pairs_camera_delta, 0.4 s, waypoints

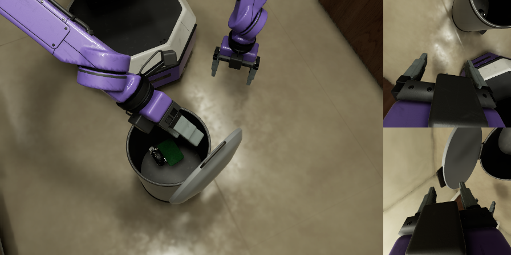R -13 11 666, 62 51 60, -58 -22 79, 59. L 117 -153 972, -7 50 86, -97 -25 6, 94. Camera 1278, 3 -35 -94

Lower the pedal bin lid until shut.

R: position x=+6 y=+4 z=-1 rotation rx=+0.2 ry=+2.2 rz=+1.3 | L: position x=+0 y=+0 z=+0
